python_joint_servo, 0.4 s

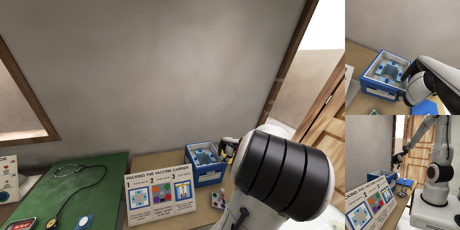R joints 57 5 117 31 52 -82, 442 -336 307, 3 17 -98, 97 -25 -1, 20, tips 21 37 177, 21 96 178, 9 62 105, -14 57 93, -31 55 85. Torso joints 525. Base. Camera 28 128 900, 84 -26 -47, -30 -96 0
arm.servo_j([0.992, 0.082, 2.040, 0.546, 0.914, -1.428])
arm.gripper.move(0.020)
arm.move_thumb(0.021, 0.037, 0.177)
arm.move_index(0.021, 0.096, 0.178)
arm.move_middle(0.009, 0.062, 0.105)
arm.move_ring(-0.014, 0.057, 0.093)
arm.move_little(-0.031, 0.055, 0.085)
torso.move(0.525)
base.move(0.000, 0.000, 0.000)

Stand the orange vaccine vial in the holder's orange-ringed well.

arm.servo_j([0.804, 0.170, 1.935, 0.492, 0.623, -0.884])
arm.gripper.move(0.021)
arm.move_index(0.022, 0.095, 0.178)
arm.move_middle(0.009, 0.062, 0.106)
arm.move_little(-0.030, 0.056, 0.084)
